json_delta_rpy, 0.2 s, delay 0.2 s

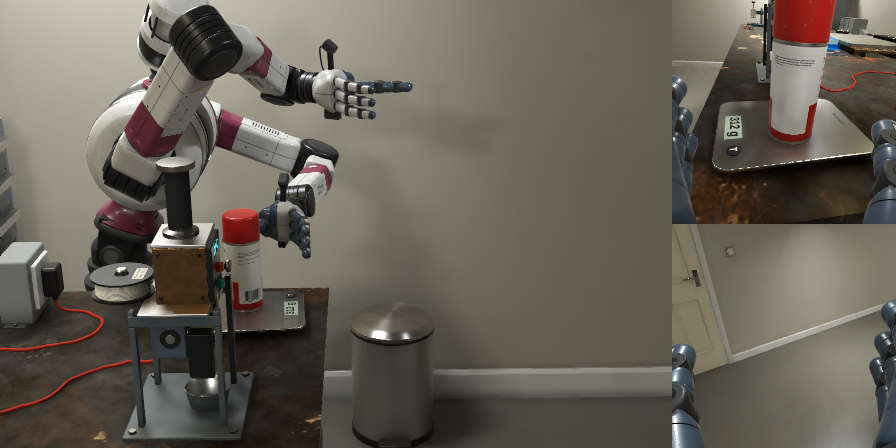R 614 -227 360, 88 -48 0, -48 -88 0, 126, tips 0 -76 145, 23 74 146, 0 74 146, -23 74 147. L 388 -297 102, -17 -99 0, -99 17 0, 126, tips 0 75 145, 23 -75 147, 0 -75 147, -23 -75 147. Camera 564 -2130 761, -2 95 -33, 100 2 -2

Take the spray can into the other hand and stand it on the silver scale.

{"left": {"position": {"x": 2.2, "y": 5.9, "z": 2.5}}}
